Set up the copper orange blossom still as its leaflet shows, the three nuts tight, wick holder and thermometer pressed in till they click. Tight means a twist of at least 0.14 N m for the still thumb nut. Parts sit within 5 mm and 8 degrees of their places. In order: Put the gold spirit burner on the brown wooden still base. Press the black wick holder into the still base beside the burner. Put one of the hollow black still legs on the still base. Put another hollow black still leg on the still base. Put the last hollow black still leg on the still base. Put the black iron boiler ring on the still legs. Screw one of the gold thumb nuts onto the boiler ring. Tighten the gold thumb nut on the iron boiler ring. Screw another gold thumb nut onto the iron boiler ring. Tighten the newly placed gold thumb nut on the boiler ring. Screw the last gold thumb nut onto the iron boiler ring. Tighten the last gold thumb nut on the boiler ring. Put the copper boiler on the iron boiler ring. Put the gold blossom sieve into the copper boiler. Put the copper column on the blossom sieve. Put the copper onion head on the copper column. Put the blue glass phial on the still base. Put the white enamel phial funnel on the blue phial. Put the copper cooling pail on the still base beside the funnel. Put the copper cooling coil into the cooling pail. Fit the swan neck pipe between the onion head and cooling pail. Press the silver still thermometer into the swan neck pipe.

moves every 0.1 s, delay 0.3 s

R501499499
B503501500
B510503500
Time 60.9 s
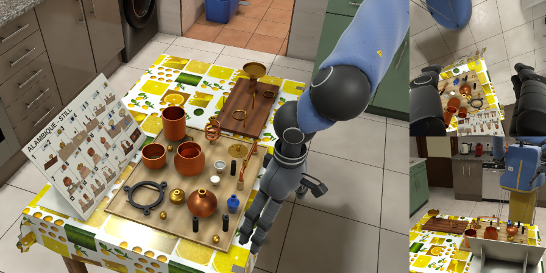C542 R541677384500600500430500429152t500408677i515590678m485590678e613564464

B519507500
B528510500
B537513500
B543515499
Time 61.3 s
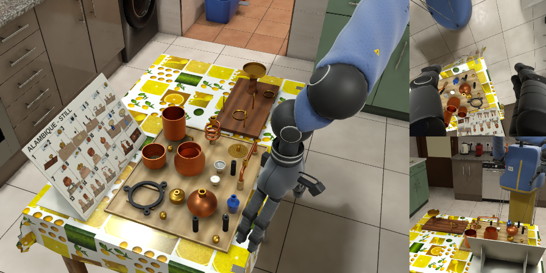C542 R538676385500600500430500429152t500408677i515590678m485590678e611564465

B547516499
B549517500
B550517500
R501499499 B547516500
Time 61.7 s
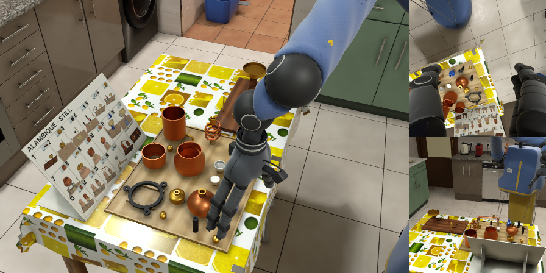C542 R521677393500600500429500429152t500408677i515590678m485590678e597564472

B544516500
B538513499
B531510499
B522508500
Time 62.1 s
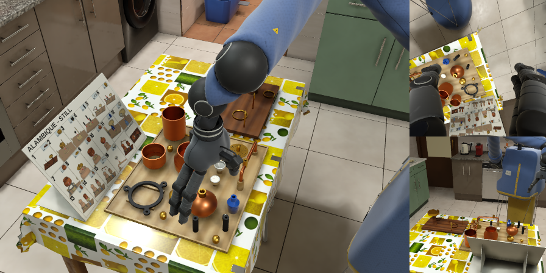C542 R501677403500600500429500429152t500408677i515590678m485590678e576564482

B512504500
hold
hold
hold
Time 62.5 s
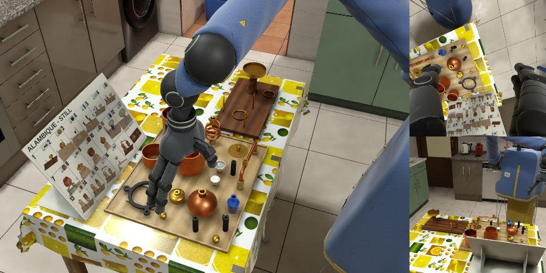C542 R489677409500600500429500429152t500408677i515590678m485590678e563564488

hold
hold
hold
hold
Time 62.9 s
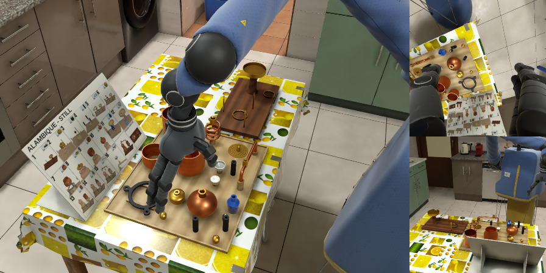C542 R490677409500600500429500429152t500408677i515590678m485590678e563564489

hold
hold
hold
hold
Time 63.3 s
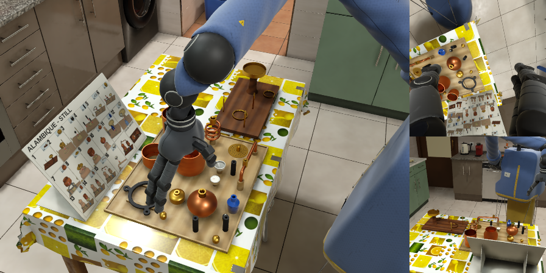C542 R490677409500600500429500429152t500408677i515590678m485590678e563564489

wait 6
R500501502t500508500i500492500m500492500
R500503505500499500500t500512500i500488500m500488500
R499507510500498500500t500511500i500489500m500489500
R498511515500497500500t500508499i500490499m500490499
R496516521500496500500t500506499i500489499m500489499
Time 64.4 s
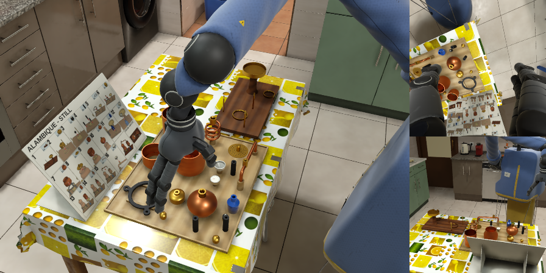C542 R490677409500600500429500429152t500411677i515588679m485588679e563564489

R495519525500495500500t500506500i500489500m500489500
R495519528500494501500t500507500i500488500m500488500
R496519530500494501500t500508500i500488500m500488500e503507518
R496520531500494500500t500508500i500488500m500488500
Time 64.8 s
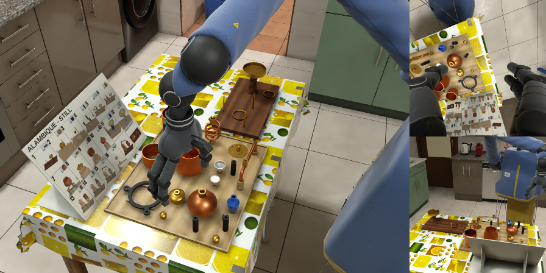C542 R488682416500600500433500426125t500424677i515571678m485571678e562567494

R495520531500494500500t500508500i500488500m500488500
R494522530501494501500t500509500i500495500m500495500
R494523530501495501500t500509500i500495500m500495500
R495521530500495500500t500510500i500496500m500496500e501509515
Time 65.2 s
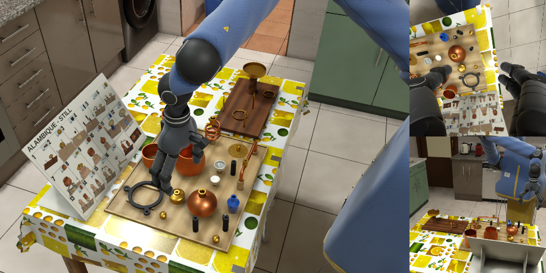C542 R486692429500600499440500420101t500433677i515557678m485557678e563570502

R495520531500494500500t500509500
R496521528501494501500t500501500i500496500m500496500
R496523525501494501500t500508499i500491499m500491499
R496524522500494500500t500502500i500499500m500499500
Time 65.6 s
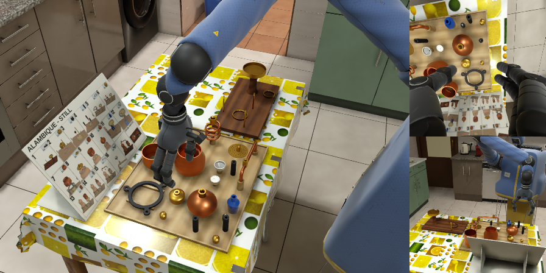C542 R483702444500600499447500415082t500444677i515549678m485549678e563575509

R497524517500495500500t500502500i500503500m500503500
R498523513e495512506
R498521509501499501500
R499520507
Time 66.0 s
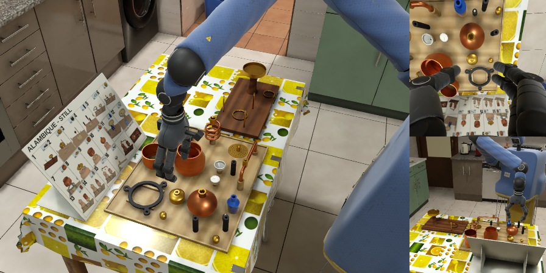C542 R481713455500600499456500410069t500452676i515543678m485543678e563580515

R499521505
R499523504
R500523502
R500521500e493514501
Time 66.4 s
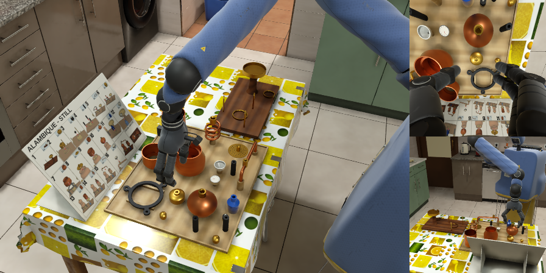C542 R480723461500600500458500409074t500451677i515547678m485547678e560585517

R501519499e494512500
R501514499
R500508499
R500503499
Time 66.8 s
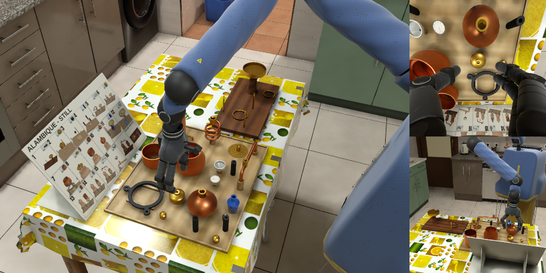C542 R479733462500600500458500409074t500451677i515547678m485547678e557592518

R501500499
hold
hold
hold
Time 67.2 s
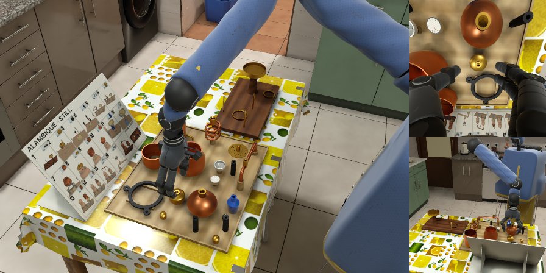C542 R479738462500600500458500409074t500451677i515547678m485547678e556595518

hold
hold
R500498498
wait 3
R501502499
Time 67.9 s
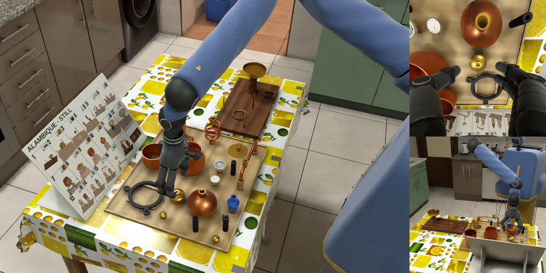C542 R480738462500600500458500409074t500451677i515547678m485547678e556595518

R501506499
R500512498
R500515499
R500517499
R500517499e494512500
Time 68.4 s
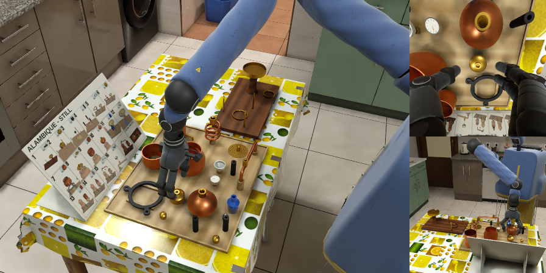C542 R480739462500600500458500409074t500451677i515547678m485547678e555596518

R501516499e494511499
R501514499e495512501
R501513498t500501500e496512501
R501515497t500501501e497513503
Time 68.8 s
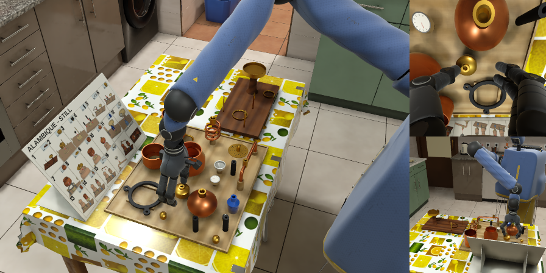C542 R480747462500600500458500409074t500451677i515547678m485547678e553601518

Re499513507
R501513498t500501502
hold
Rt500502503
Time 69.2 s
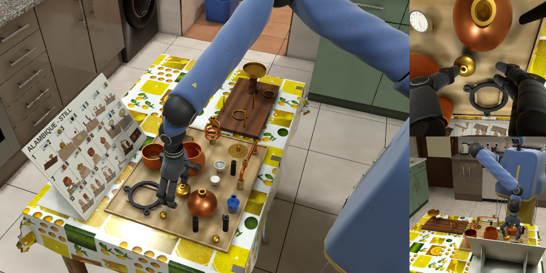C542 R480749462501600504458503409074t500450675i515547678m485547678e551602516

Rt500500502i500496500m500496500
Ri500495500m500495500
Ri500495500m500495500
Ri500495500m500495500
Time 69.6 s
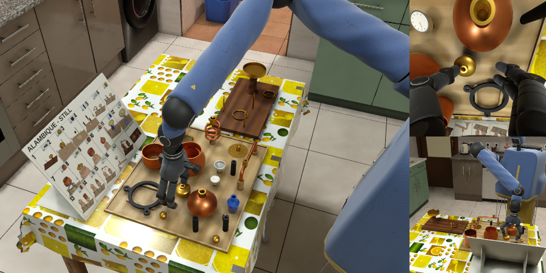C542 R480750462501600505458505409074t500451675i515547678m485547678e550602514

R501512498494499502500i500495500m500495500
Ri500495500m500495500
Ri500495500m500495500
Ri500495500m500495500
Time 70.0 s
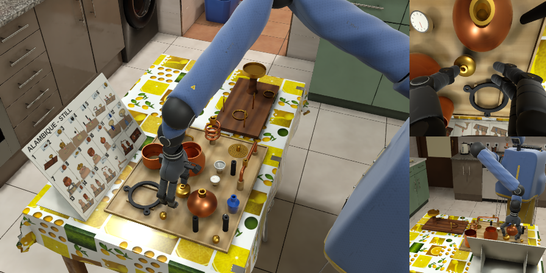C542 R480750462501600505458505409068t500450675i515541678m485541678e550602514

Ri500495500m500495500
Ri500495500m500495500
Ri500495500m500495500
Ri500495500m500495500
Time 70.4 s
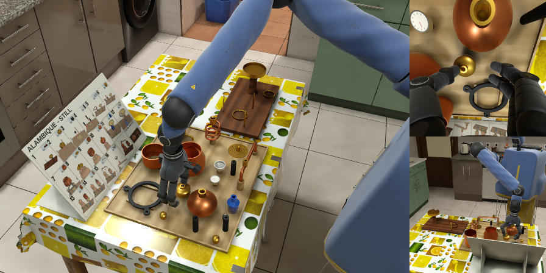C542 R480750462501600505458505409063t500450675i515535678m485535678e550602514

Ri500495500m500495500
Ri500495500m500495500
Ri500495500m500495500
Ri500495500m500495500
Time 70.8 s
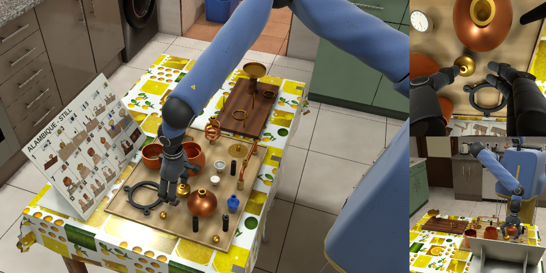C542 R480750461501600505458505409057t500450675i515530678m485530678e550602514

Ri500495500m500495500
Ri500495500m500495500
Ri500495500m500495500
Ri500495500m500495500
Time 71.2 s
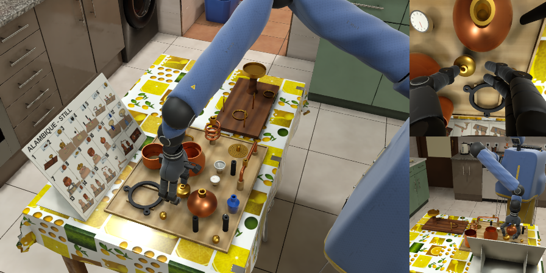C542 R480750461501600505458505409051t500450675i515523678m485523678e550602514

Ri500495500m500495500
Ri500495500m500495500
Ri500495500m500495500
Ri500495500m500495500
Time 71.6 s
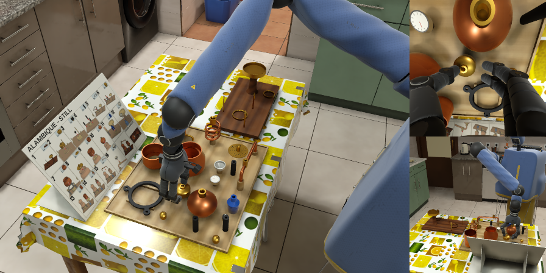C542 R480750461501600505458505409045t500450675i515517678m485517678e550602514

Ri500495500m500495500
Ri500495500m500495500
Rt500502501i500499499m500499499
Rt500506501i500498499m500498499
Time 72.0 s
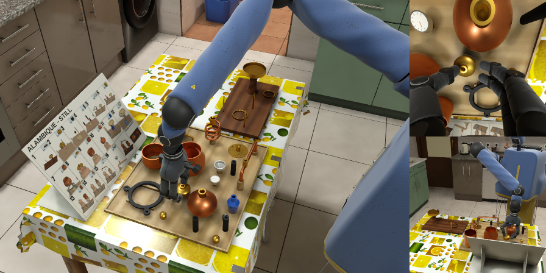C542 R480750461501600505458505409039t500450675i515511678m485511678e550602514

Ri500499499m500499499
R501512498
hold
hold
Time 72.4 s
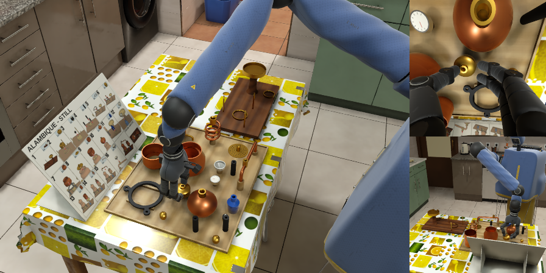C542 R480750462501600505458505409035t500451675i515508677m485508677e550602514

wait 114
R501509498t500504501i500503500m500503500
R501505498t500503502i500518502m500518502
R501499498t500501502i500531502m500531502
R502493498t500500502i500534501m500534501
R502487498i500524499m500524499
R501483499i500512499m500512499e508491507
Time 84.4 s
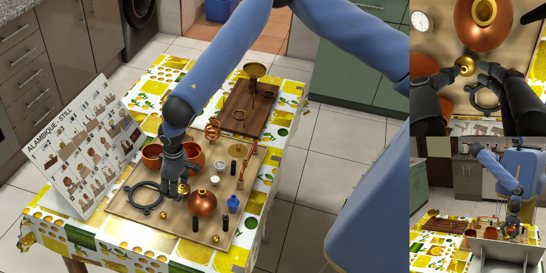C542 R480750462501600504458504409036t500451675i515509677m485509677e550602515

R501483501499501501500
R503487502499503500500
R505492505499508500500
R506496508500513500500
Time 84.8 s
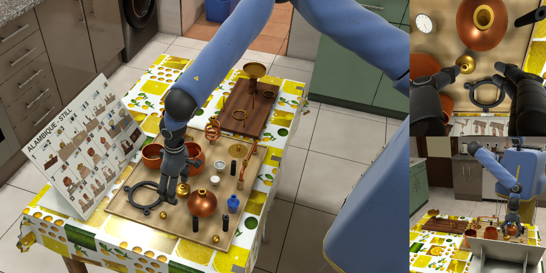C542 R480745461500600500459500409072t500451677i515546678m485546678e554599518

R507498510500515499500
R507499509500514499500
R506499507500511500500
R505499505501507500500e503501505
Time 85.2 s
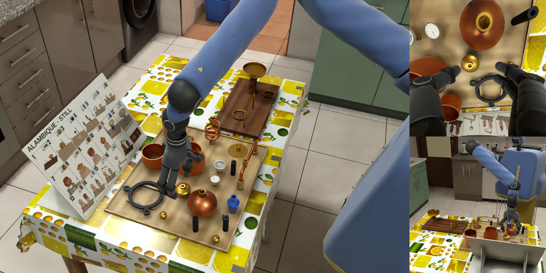C542 R482741464499600500448499415073t500451677i515547678m485547678e557598522

R503500502501503500500e500500501
R500500499500501500500e499501500
Re499502500
R500499499
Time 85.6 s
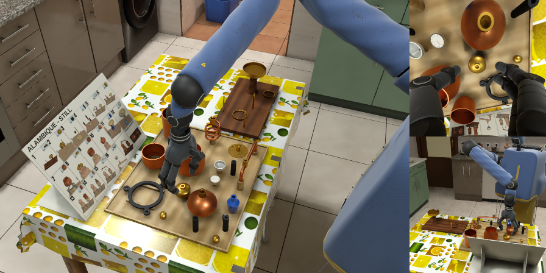C542 R484741468500600500434500425073t500451677i515547678m485547678e559599527

hold
R500502499
R500505499
R500508499
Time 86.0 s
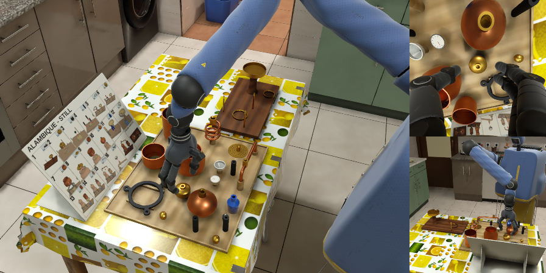C542 R484741468500600500434500425073t500451677i515547678m485547678e559599527

R500509499
R500510499
R500510499
R500510499
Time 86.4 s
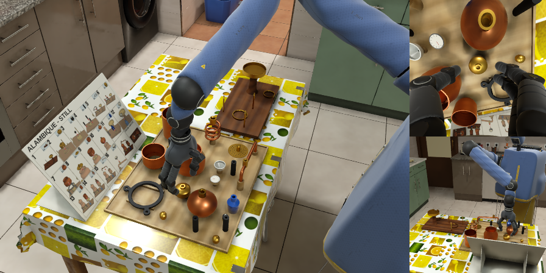C542 R484743468500600500434500425073t500451677i515547678m485547678e559600527

R500510499
R500510499
R500509499
R500508499
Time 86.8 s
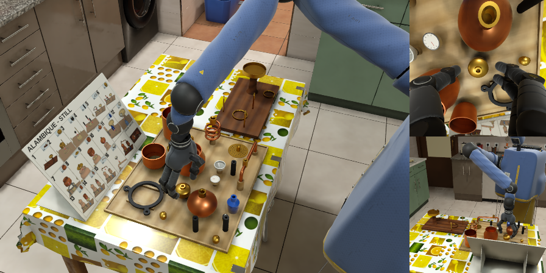C542 R484748468500600500434500425073t500451677i515547678m485547678e557604527

R500506499e497504498
R500503499
hold
hold
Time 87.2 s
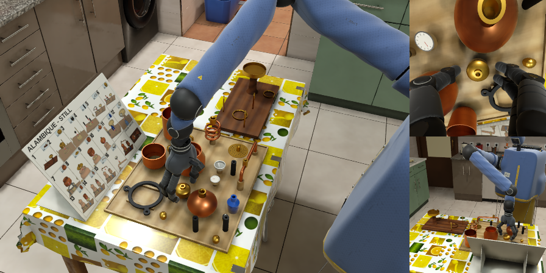C542 R484752468500600500434500425073t500451677i515547678m485547678e556608527

hold
Rt500505500i500495500m500495500
hold
Rt500505500i500495500m500495500
Rt500505500i500495500m500495500
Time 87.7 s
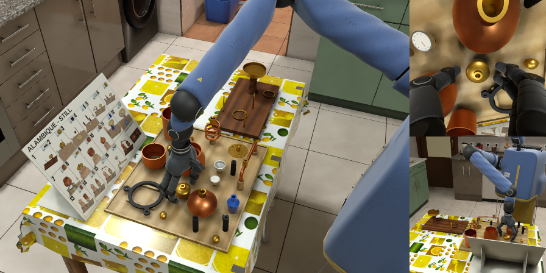C542 R484753468500600500434500425073t500451677i515547678m485547678e555607527

Rt500506500i500495500m500495500
Rt500506500i500495500m500495500
Rt500506500i500495500m500495500
Rt500506500i500495500m500495500
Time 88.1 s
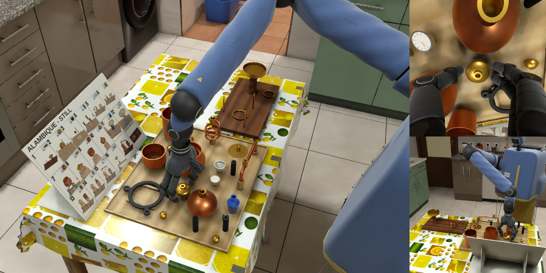C542 R484753468500600500434500425060t500458677i515540678m485540678e555607527

Rt500506500i500495500m500495500
Rt500500499i500495500m500495500
Ri500495500m500499500
Rt500508498i500496499m500496499
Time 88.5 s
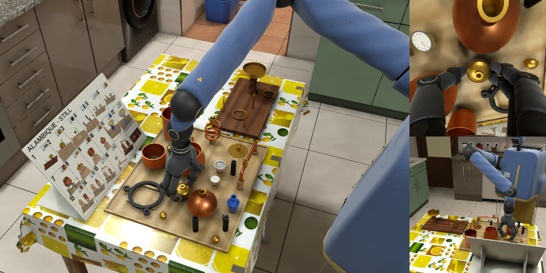C542 R484753468500600500434500425047t500465677i515535678m485535678e555607527

Rt500516496i500494498m500492498
Rt500520495i500490497m500488497
Ri500488497
Rm500487497
hold
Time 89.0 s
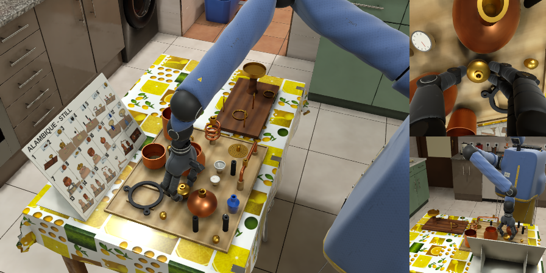C542 R484753468500600500434500425044t500467676i515532678m485533678e555607527

hold
R500495499
R499491499
R500484499
R501478498
R501471498
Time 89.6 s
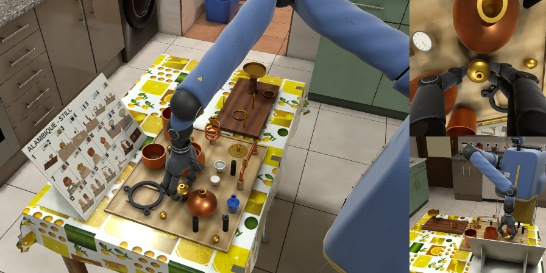C542 R484753468500600500434500425042t500468676i515532678m485534678e556607527

R500465499e509478497
R500460499e510474496
R500459500e511476498
R501460500e511478498
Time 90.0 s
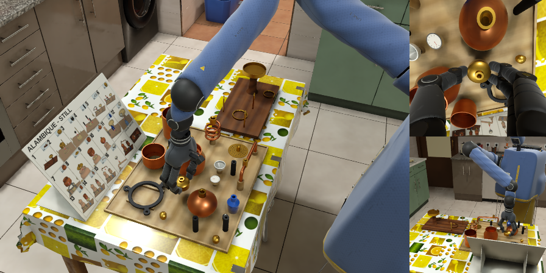C542 R484742468499600500434499425042t500468676i515532678m485534678e558602527

R501462501e512480499
R503467506e513482502
R507473511e515485506
R511478519500499500500e519487511
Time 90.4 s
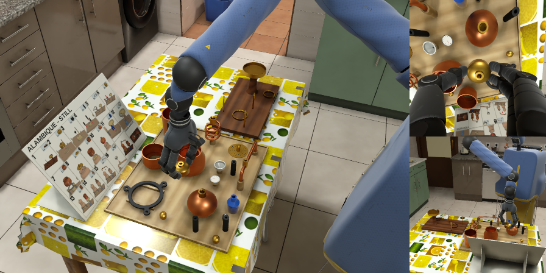C542 R484726468499600500434499425042t500468676i515532678m485534678e564590526

R515483526500497499500
R519490533500497499500
R523497537500497500500e526496525
R524498540500497500500e529496525
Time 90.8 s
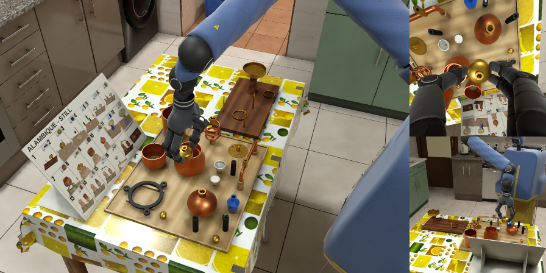C542 R488713475499600500435499424042t500468676i515532678m485534678e572582529

R524497541501497500500e530496524
R525498541501497500500e530498523
R524499540500497499500e529499522
R523500540500497499500e528500520
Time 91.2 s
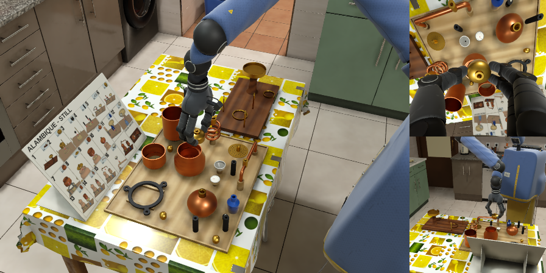C542 R498712492499600499438499421042t500468676i515532678m485534678e584579539

R523500541501497499500e529500519
R523499541501497500500e530500518
R523499541501497500500e530500518
R524498541500497500500e530501517
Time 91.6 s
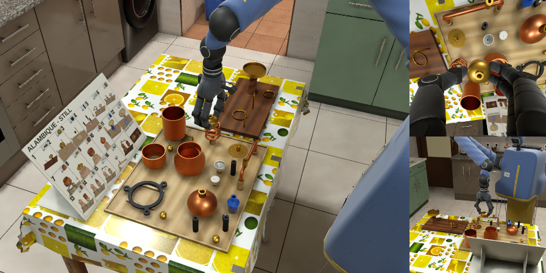C542 R509712511500600499442499418042t500468676i515532678m485534678e599577549

R523499541500497499500e529502515
R523499542501497499500t500515496m500486496e530511520
R523498542501497500500e532518525
R523498542501497500500e531516522
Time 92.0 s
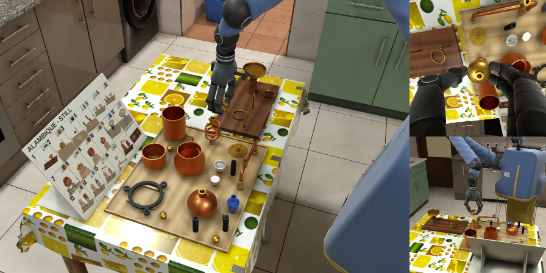C542 R519712530499600499446499416042t500468676i515532678m485534678e613577557

R522499539501498499500e529520521
R519501535501498499500e525520519
R516505529501497500500e519513512
R512509522e512509508
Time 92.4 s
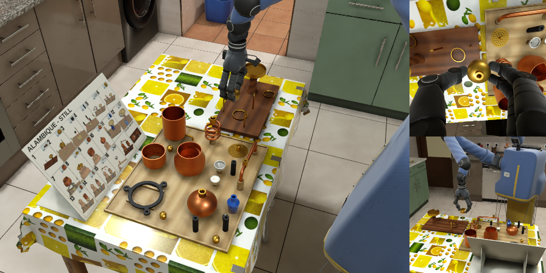C542 R530712550499600499450499413042t500468676i515532678m485533678e628582567

R509511515501499500500e506511507
R506513510e504518510
R504515507e503526513
R503518505500500500500e500524511
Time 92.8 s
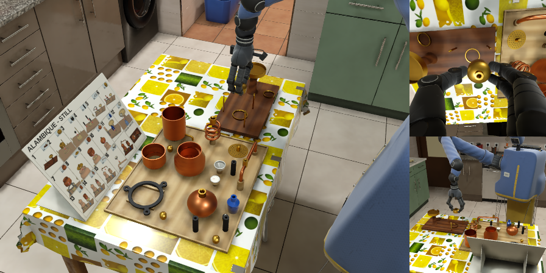C542 R536715561499600500453499412042t500468676i515532678m485533678e638588573

R502521502
R500523499
R500524497
R501525498
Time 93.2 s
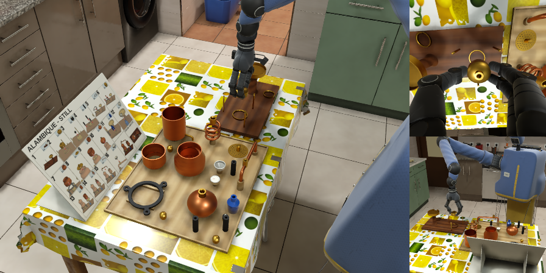C542 R538724566500600499453499412042t500468676i515532678m485533678e639597577

R501524498
R501523499e493514504
R500520499e494512503
R500514499
